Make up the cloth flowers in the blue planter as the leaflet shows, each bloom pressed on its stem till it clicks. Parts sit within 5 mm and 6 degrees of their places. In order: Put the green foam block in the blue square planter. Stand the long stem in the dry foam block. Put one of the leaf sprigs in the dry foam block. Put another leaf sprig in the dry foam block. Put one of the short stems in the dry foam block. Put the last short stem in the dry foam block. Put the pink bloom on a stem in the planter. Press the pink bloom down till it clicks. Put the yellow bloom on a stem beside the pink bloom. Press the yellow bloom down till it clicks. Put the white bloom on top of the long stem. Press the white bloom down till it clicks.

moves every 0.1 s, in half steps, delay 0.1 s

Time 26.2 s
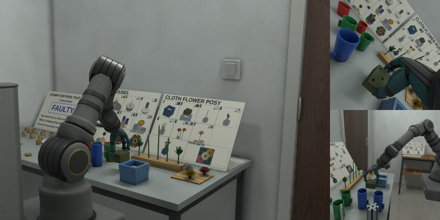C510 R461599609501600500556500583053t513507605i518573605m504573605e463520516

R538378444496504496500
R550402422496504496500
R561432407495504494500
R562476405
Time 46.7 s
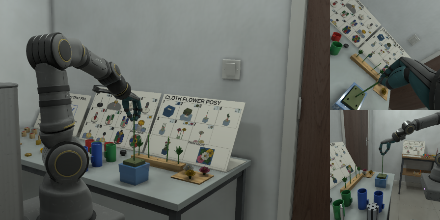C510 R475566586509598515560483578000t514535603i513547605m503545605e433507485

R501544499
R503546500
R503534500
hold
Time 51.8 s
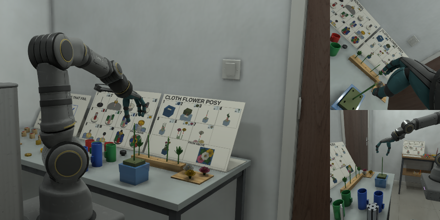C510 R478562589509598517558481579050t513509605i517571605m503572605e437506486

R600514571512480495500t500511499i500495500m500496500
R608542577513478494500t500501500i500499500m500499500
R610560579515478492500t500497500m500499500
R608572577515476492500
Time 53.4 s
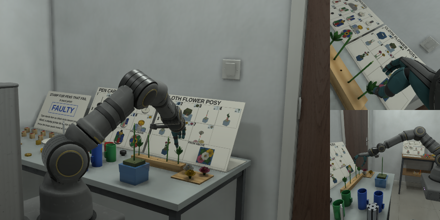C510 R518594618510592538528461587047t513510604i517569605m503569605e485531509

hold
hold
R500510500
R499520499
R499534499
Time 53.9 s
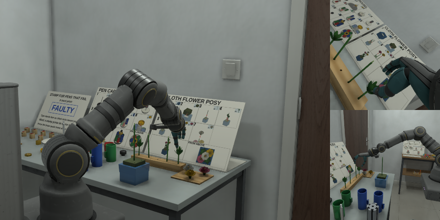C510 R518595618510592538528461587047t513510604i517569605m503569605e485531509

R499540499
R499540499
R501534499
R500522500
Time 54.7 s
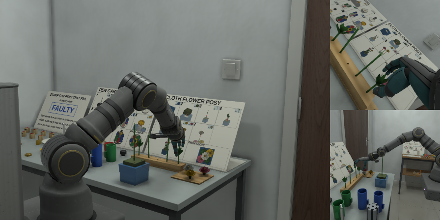C510 R518603618510592538528461587047t513510604i517569605m503569605e484533512

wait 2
Rt500505500i500495500m500495500
hold
Rt500505500i500495500m500495500
Rt500504500i500495500m500495500
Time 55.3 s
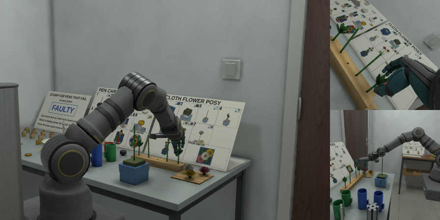C510 R518603618510592538528461587038t513514604i517564605m503564605e484533512

Rt500504500i500495500m500495500
Rt500504500i500495500m500495500
Rt500504500i500494500m500495500
Rt500504500i500494500m500495500
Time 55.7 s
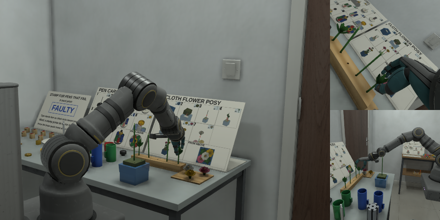C510 R518603618510592538528461587028t513518605i517558606m503558605e484533512

Rt500499500i500499500m500495500
Rt500503499i500498499m500499499
Rm500501499
hold
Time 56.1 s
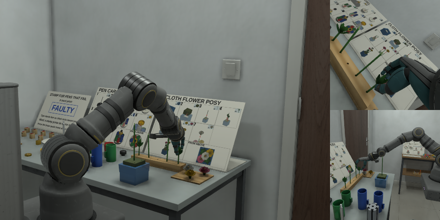C510 R518603618510592538528461587027t513518604i517557605m503557605e484533512

hold
hold
R500484500
R500470500
R500452500
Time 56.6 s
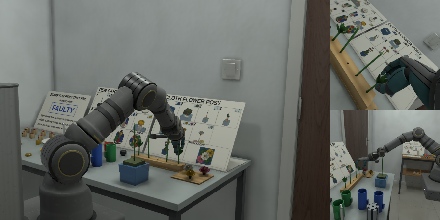C510 R518602618510592538528461587027t513518604i517557605m503558605e484532511

R501438499
R499418499500504500500
R497398497500510500500
R489378491500520500500
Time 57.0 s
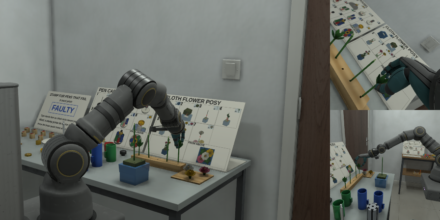C510 R518593618510592538529461587027t513519604i517557605m503558605e483529508

R480366483499528499500
R466362472499536499500e379416486
R452364457501540499500e367422475
R436378442501544499500e363428460
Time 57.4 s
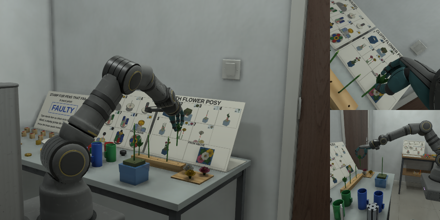C510 R515573616516592536541461583026t513519604i517557605m503558605e467517506

R424392426501546499500
R415406415501548499500
R411412411501548499500
R409418409501548499500
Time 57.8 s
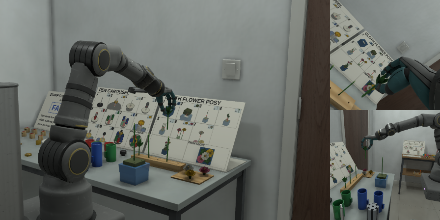C510 R503557605524592532558460571026t513519604i517557605m503558605e449508497

R408422411500548497500
R411430414500546497500
R416442420499542499500
R427474431499538499500
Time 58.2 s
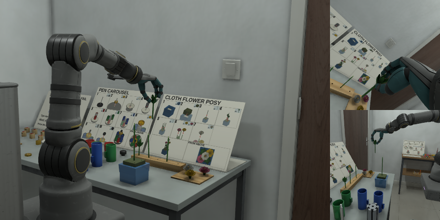C510 R490545592532591526573458554026t513519604i517557605m503558605e441506485

R439514442497534500500
R451564455496536498500
R463604466497538497500
R474630478497540497500
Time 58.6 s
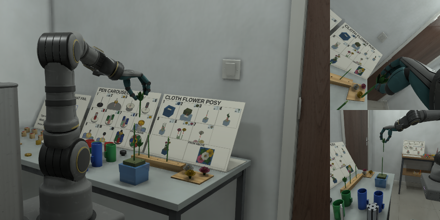C510 R480547582537591519582458539026t513519604i517557605m503558605e440506483

R484642485499538499500
R490642492499530499500
R495632494500522500500
R497608497500514500500
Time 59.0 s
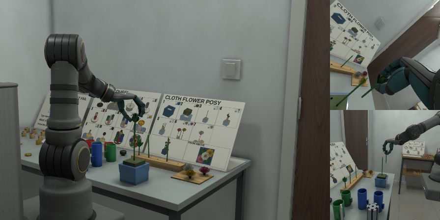C510 R478571580541590511588457522026t513519604i517557605m503558605e442507495

R499580499
R500550497
hold
hold
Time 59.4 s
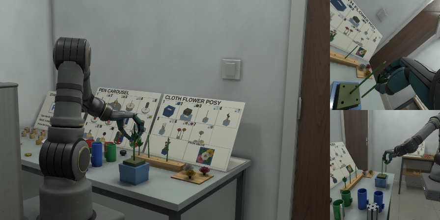C510 R477581580542590510588457519026t513519604i517557605m503558605e444509501

R503502500
hold
hold
hold
hold
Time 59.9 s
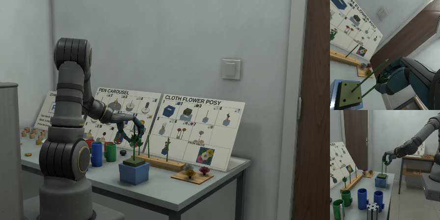C510 R477581580541591510588457519026t513519604i517557605m503558605e444509501

R501500501501500499500
R501500501502500496500
R501502501503500494500
hold
R503506500502500496500
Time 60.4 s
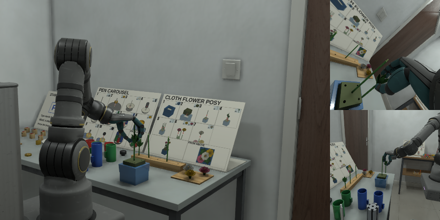C510 R477581580543589511587455519026t513519604i517557605m503558605e444509502

R503510500
R503514500
R501516501
R500516500
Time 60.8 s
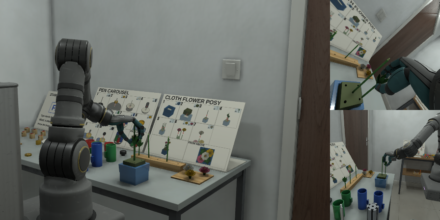C510 R478583580545589511587454519026t513519604i517557605m503558605e444510503

R501516499
hold
R503506500
hold
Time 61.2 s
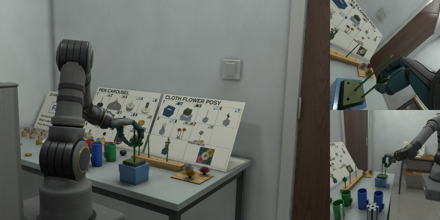C510 R477585580545589511587454519026t513519604i517557605m503558605e444510504

hold
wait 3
R501514499
R501530499
R501542499
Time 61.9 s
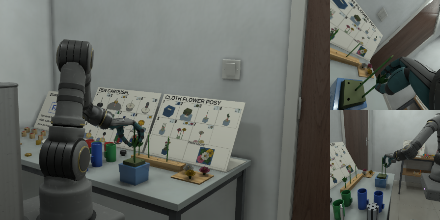C510 R478586580545589511587454519026t513519604i517557605m503558605e444510505

R501544499
R501534499
hold
hold
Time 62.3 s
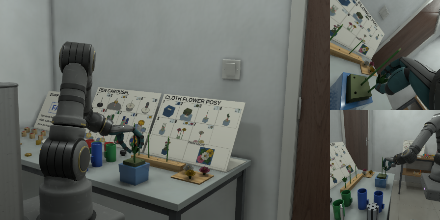C510 R477592580545589511587454519026t513519604i517557605m503558605e445512508

hold
hold
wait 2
Rt501501500i500499500
Rt500499500i500499500
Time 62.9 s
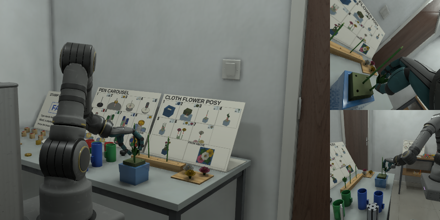C510 R477593580545589511587454519027t513519604i517557605m503558605e445512509

Ri500501500m500501500
Rt500498500i500502500m500502500
Rt500498500i500503500m500503500
Rt500497500i500504500m500504500
Rt500492500i500510500m500509500
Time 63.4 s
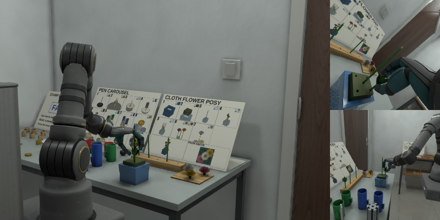C510 R477593580545589511587454519032t513516604i518560605m503561605e445512509

Rt500494500
hold
hold
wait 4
R503482500
